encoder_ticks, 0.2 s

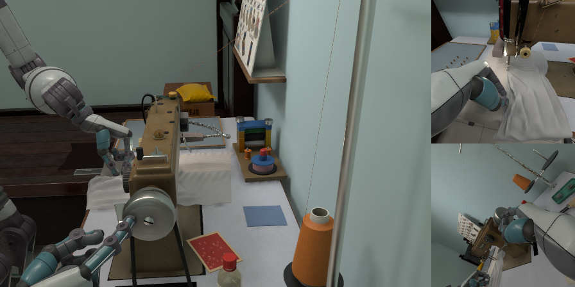R joints 15 18 40 71 103 -97 0, 516 -464 150, -2 100 7, 100 2 1, 0, tips 44 96 117, 48 140 147, 7 50 81. L joints 11 31 -50 122 -12 -71 101, 451 8 19, 18 -46 -87, -87 -49 9, 0, tips 23 -46 153, 25 -68 154, 9 -54 91. Torso joints 557. Base. Camera 750 -984 547, -3 91 -41, 100 3 -2
2224,2252,2505,2860,3215,944,2050,0,44,96,117,48,140,147,7,50,81,2174,2398,1480,3431,1912,1240,3196,0,23,-46,153,25,-68,154,9,-54,91,557,0,0,2048

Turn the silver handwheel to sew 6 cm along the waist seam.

2268,2267,2463,2770,3194,921,1992,1,44,95,117,41,113,155,7,50,81,2174,2400,1481,3428,1913,1243,3196,0,21,-46,153,24,-70,155,9,-54,91,557,0,0,2047
